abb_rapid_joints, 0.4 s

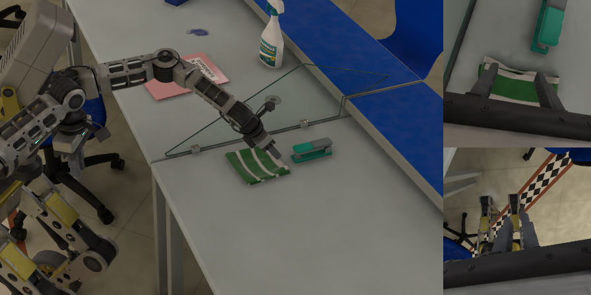R joints 141 39 -96 98 -46 110 -124, 330 -160 322, 0 1 -100, 16 -99 -1, 15. L joints 99 43 -112 65 -113 69 78, 630 430 43, 38 44 -81, 75 -66 -1, 60. Torso joints 219. Camera 1048 -1122 1346, -27 72 -63, 92 38 4
T_ROB_R: MoveAbsJ [140.9,39.4,-95.6,98.1,-45.6,109.7,-124.1], vmax, fine, tool0;
T_ROB_R: g_MoveTo 15.1;
T_ROB_L: MoveAbsJ [99.3,43.3,-111.7,65.0,-112.8,68.9,78.0], vmax, fine, tool0;
T_ROB_L: g_MoveTo 59.6;
Set_torso [218.6];

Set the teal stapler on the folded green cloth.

T_ROB_L: MoveAbsJ [102.5,44.8,-110.8,65.7,-114.8,66.8,71.8], vmax, fine, tool0;
